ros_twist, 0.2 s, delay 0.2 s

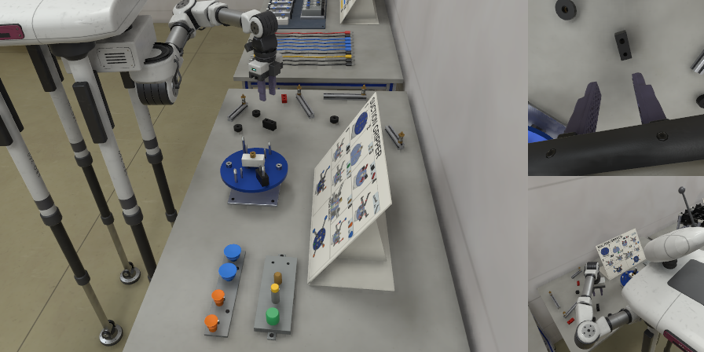R 556 103 143, 0 0 -100, 62 78 0, 38. Base. Camera 607 -1133 820, -5 77 -63, 100 2 -5

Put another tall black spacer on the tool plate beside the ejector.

twist: {linear: {x: 0.004, y: 0.008, z: -0.123}, angular: {x: 0.00, y: 0.00, z: 0.00}}
gripper: {position: 0.038}
cmd_vel: {linear: {x: 0.000, y: 0.000}, angular: {z: 0.00}}
